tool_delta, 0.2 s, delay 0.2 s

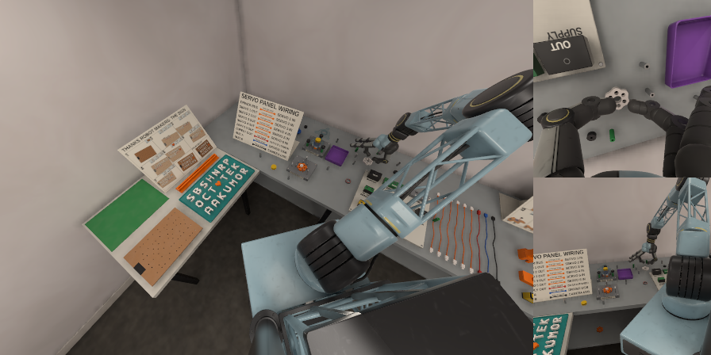R 615 805 689, -13 98 13, -68 -18 71, 17, tips 0 -21 158, 30 125 157, 0 19 160, -30 125 157. Base. Camera 872, 0 83 56, 100 0 0

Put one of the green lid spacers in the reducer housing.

R470478522498503480501t500500500i500500500m500500500r500500500 B500500500
